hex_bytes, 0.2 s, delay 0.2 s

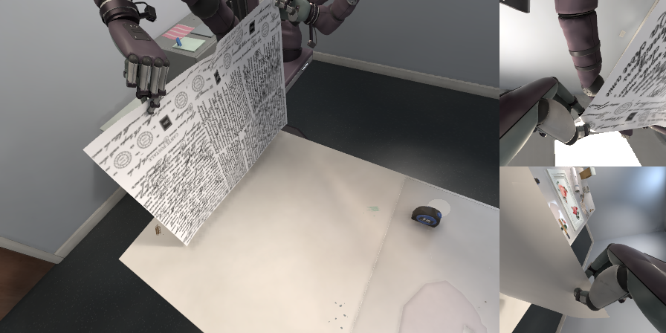R -253 310 390, -31 85 -43, 83 2 -55, 0, tips 13 36 140, 16 46 143, 7 37 65, -9 36 57, -23 35 52. L 34 337 829, -45 -56 -70, 83 2 -56, 0, tips 9 -34 140, 16 -45 143, 7 -38 65, -9 -36 58, -23 -35 52. Camera 1754, -11 81 57, 99 13 0

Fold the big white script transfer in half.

7F18637F07D180881DFFF8008008008008008008008008008008008008008008007E586E80F82A80883DFFF800800800800800800800800800800800800800800800
